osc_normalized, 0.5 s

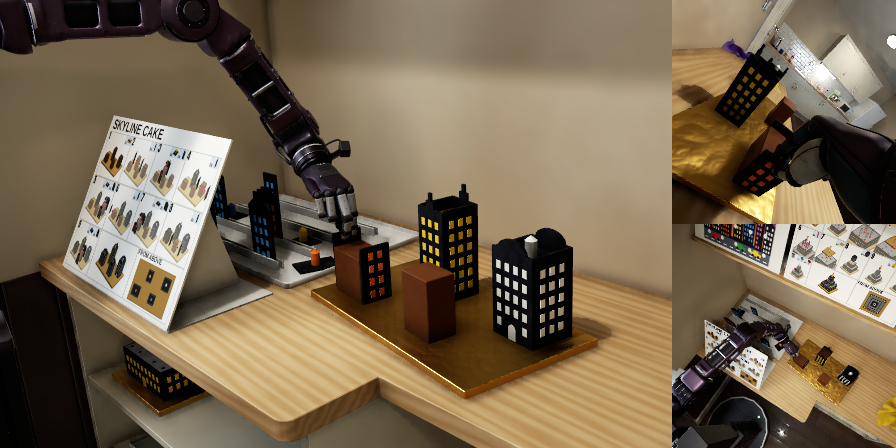R -81 -642 101, -26 1 -97, -96 9 26, 0, tips 13 32 104, 20 44 106, 5 45 106, -8 35 50, -18 34 45. Base. Camera -1081 -89 486, 84 -45 -31, -49 -87 -8

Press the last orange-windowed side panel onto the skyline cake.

[0.001, 0.007, 0.006, 0.000, 0.000, 0.000, 1.00, 0.008, 0.001, -0.001, 0.000, 0.000, 0.000, 0.001, -0.009, -0.005, 0.000, 0.000, 0.000, 0.000, 0.000, 0.000, 0.000, 0.000, 0.000]
